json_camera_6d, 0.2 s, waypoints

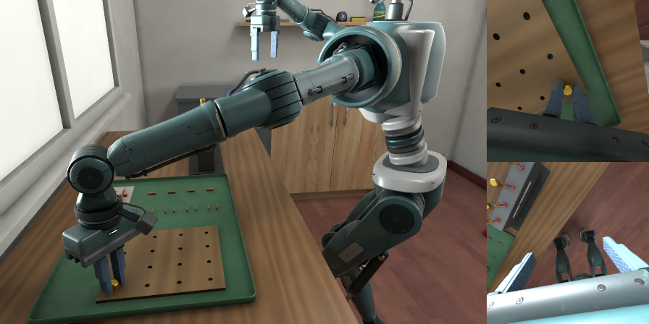R 71 -353 1162, 0 93 38, 55 -32 77, 110. L -223 203 602, 0 93 38, -53 32 -78, 17. Base. Camera 442, 0 -93 -38
{"right": {"position": [0.071, -0.353, 1.162], "rotation": [-0.836, -0.204, 0.509, 0.548, -0.316, 0.774], "gripper": 0.110}, "left": {"position": [-0.223, 0.203, 0.602], "rotation": [0.847, 0.198, -0.494, -0.532, 0.323, -0.783], "gripper": 0.017}, "base": [0.000, 0.000, 0.000]}

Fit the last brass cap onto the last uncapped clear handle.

{"right": {"position": [0.072, -0.353, 1.163], "rotation": [-0.836, -0.204, 0.509, 0.548, -0.316, 0.774], "gripper": 0.110}, "left": {"position": [-0.222, 0.183, 0.600], "rotation": [0.854, 0.195, -0.483, -0.521, 0.326, -0.789], "gripper": 0.010}, "base": [0.000, 0.000, 0.000]}
